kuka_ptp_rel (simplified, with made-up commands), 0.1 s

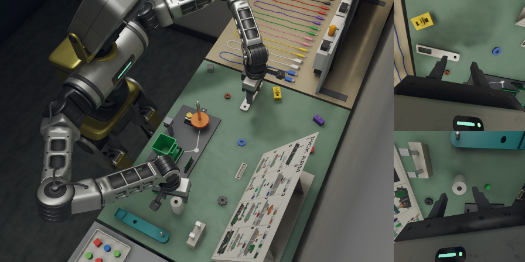R joints 111 51 -124 116 -85 69 -45, 391 -220 106, 0 0 -100, -96 -26 0, 60. L joints 104 51 -113 101 -84 77 48, 450 249 122, 0 0 -100, 1 -100 0, 56. Torso joints 401. Base. Camera 739 -546 1231, -31 43 -85, 88 48 -7

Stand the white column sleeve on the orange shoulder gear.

R: PTP_REL {A1 -0.14, A2 -0.20, A3 0.10, A4 -0.28, A5 0.40, A6 0.01, A7 -0.17}
R: GRIP(62.6)
L: PTP_REL {A1 -0.02, A2 0.00, A3 0.00, A4 -0.05, A5 0.01, A6 -0.01, A7 -0.05}
